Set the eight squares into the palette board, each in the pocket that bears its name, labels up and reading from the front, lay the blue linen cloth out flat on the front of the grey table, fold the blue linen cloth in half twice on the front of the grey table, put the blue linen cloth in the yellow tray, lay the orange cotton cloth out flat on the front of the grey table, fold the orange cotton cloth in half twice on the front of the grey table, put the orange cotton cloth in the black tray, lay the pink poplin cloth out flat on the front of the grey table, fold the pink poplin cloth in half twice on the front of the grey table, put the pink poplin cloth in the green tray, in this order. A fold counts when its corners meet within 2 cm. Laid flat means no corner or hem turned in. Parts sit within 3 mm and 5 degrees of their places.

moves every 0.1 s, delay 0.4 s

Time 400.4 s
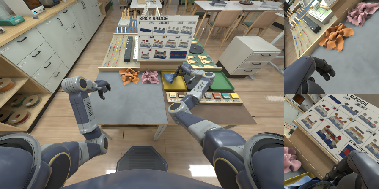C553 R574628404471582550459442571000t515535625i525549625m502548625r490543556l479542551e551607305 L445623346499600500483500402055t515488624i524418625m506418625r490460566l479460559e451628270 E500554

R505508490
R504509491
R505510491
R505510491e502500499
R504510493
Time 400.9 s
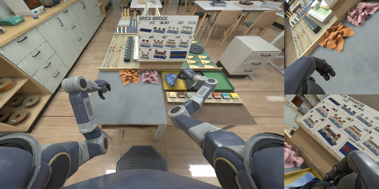C553 R577632398470580553460439569000t515535625i525549625m502548625r490543556l479542551e552611302 L445623346499600500483500402055t515488624i524418625m506418625r490460566l479460559e451628270 E500554

R503511495
R503512497498500499500
R503512498496500498500
R501512500495500497500
R501513501495500497500
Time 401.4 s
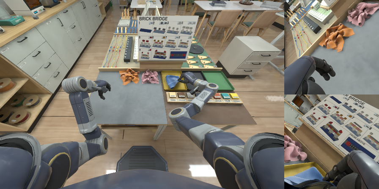C553 R580638394470579553460439569000t515535625i525549625m502548625r490543556l479542551e553612300 L445624346499600500483500402055t515488624i524418625m506418625r490460566l479460559e451628270 E500554

R501513502495500497500
R502513503496500497500
R501510503497500498500
R500507501497500499500
R500503500498500499500
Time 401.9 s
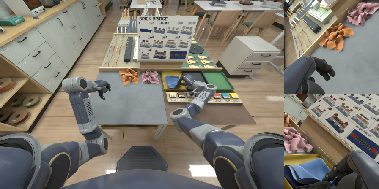C553 R581646394473584547458446573000t515535625i525549625m502548625r490543556l479542551e554613300 L445624346499600500483500402055t515488624i524418625m506418625r490460566l479460559e451628270 E500554

hold
hold
R499499499
hold
hold
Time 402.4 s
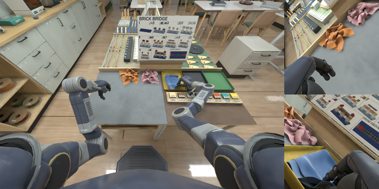C553 R582651395475588541456452576000t515535625i525549625m502548625r490543556l479542551e556612301 L445624346499600500483500402055t515488624i524418625m506418625r490460566l479460559e451628270 E500554

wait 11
R499500502
R498500505
R498500506
R498501506
R498501507
R498501507
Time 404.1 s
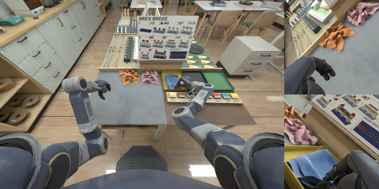C553 R581652396475588541456452576000t515535625i525549625m502548625r490543556l479542551e556612301 L445624346499600500483500402055t515488624i524418625m506418625r490460566l479460559e451628270 E500554

R498501505
R498501503
hold
hold
R499500499
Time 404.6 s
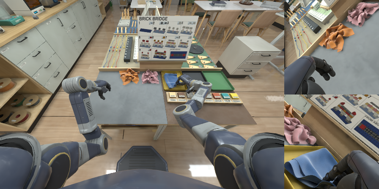C553 R580652400475588541456452576000t515535626i525549625m502548625r490543556l479542551e558610303 L445624346499600500483500402055t515488624i524418625m506418625r490460566l479460559e451628270 E500554

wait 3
R498499501t502523491i496491496m503492495r499500500
R497499503t501511496i499502500m504502499r499499502l500500502
R497499503t500497498i501515501m502513500r500498507l501497505
Rt500491499i501516500m502516500r500498508l500498504
Rt500488500i499514499m501516500r500499506
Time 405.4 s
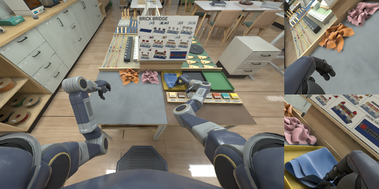C553 R580653400476588541456452576000t515535626i525549625m502548625r490543556l479542551e558609304 L445624346499600500483500402055t515488624i524418625m506418625r490460566l479460559e451628270 E500554

R500499499t500493500m501508500r500499503l500500502
Rt500497501i499502500r500500502
hold
Rt500498501l500500502
R500500497499500499500
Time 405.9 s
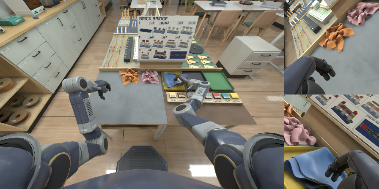C553 R579653402476588541456452576024t515528624i524566625m506567625r490540565l478540556e558609304 L445624346499600500483500402055t515488624i524418625m506418625r490460566l479460559e451628270 E500554

R503498493496500498500t499497500
R505496489493500496500
R506495487491500495500
R506494486491500495500t500501500
R507492487493500496500
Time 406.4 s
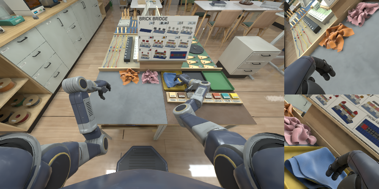C553 R579653401476589540456454577025t515528624i524567625m507568625r490540566l478539559e558609304 L445624346499600500483500402055t515488624i524418625m506418625r490460566l479460559e451628270 E500554

R507489489495500498500
R506485491
R505483493
R504484493e498497504
R503484493
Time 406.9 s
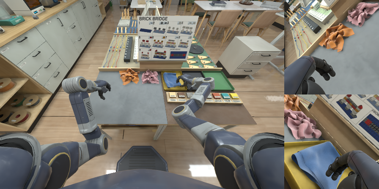C553 R583650394484595527452469582027t515526624i524567625m507568625r490540566l478539559e557610303 L445624346499600500483500402055t515488624i524418625m506418625r490460566l479460559e451628270 E500554

R503485493
R503485492500500499500
R503485490
R502486489499501500500
R500487488498503500500
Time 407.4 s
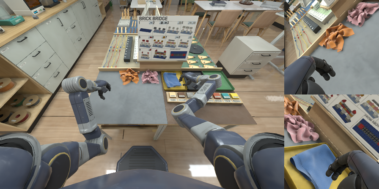C553 R586641390484595526453470583026t515526624i524567625m507568625r490540566l478539559e556609304 L445624346499600500483500402055t515488624i524418625m506418625r490460566l479460559e451628270 E500554

R499487488498504499500
R499487487498504499500
R498487487498504500500
R497488488498504500500
R497488487498503499500
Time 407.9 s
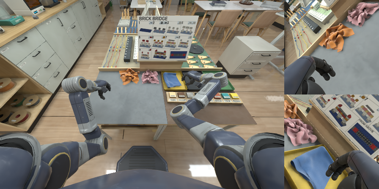C555 R583637373487596525457472586026t515526624i524567625m507568625r490540566l478539559e549613292 L440627338499600500480500402055t515488624i524418625m506418625r490460566l479460559e444631262 E500554

R498488487498503499500
R498488487498503499500
R498488486498504500500
R497488486498504500500
R497488487498503499500
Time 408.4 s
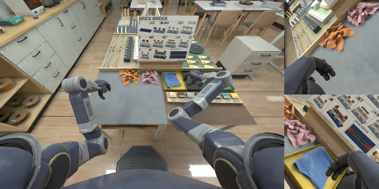C553 R586627378490597522460475588026t515526624i524567625m507568625r490540566l478539559e551612300 L445624346499600500483500402055t515488624i524418625m506418625r490460566l479460559e451628270 E500554

R497488488499503499500e494499500
R498490490499503500500
R499493493499502500500
hold
hold
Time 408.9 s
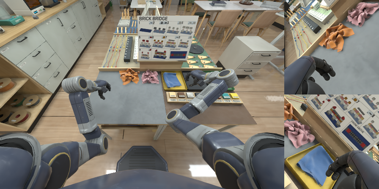C553 R585621371493598520466479592026t515526624i524567625m507568625r490540566l478539559e549614298 L445624346499600500483500402055t515488624i524418625m506418625r490460566l479460559e451628270 E500554

hold
hold
B500501500
B500507500
B500521500
B501536501
